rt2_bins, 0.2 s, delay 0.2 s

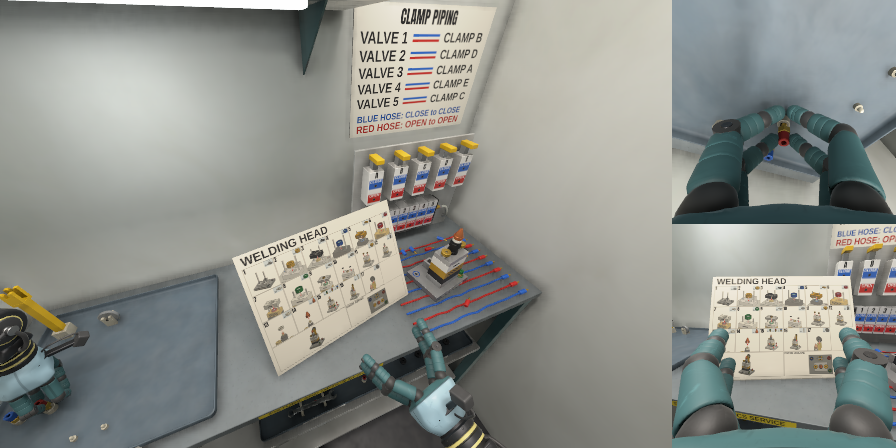R 357 -64 1012, 77 64 7, 64 -77 0, 112, tips 19 -66 131, 19 66 131, -19 66 131, -19 -66 131. L 201 617 894, -13 11 -99, -56 -83 -1, 1, tips 19 10 129, 19 -7 128, -19 -13 130, -19 13 130. Base. Camera 135 15 1472, 77 12 -62, 16 -99 0

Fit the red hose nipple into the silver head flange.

0 128 128 128 128 128 128 0 128 128 128 128 128 128 128 128 128 128 128 128 128 128 132 128 128 128 255 128 128 128 128 128 128 128 128 128 128 128 128 128 128 128
